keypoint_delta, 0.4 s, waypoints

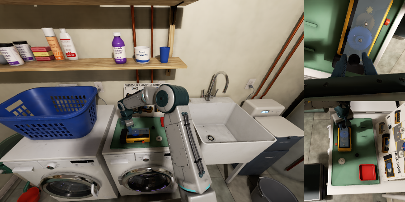R -158 622 541, 0 100 0, 43 0 -90, 33. Base. Camera 716, 0 57 82, 100 0 0

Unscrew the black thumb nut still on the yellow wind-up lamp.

R499499499550500499449500504 B500500500
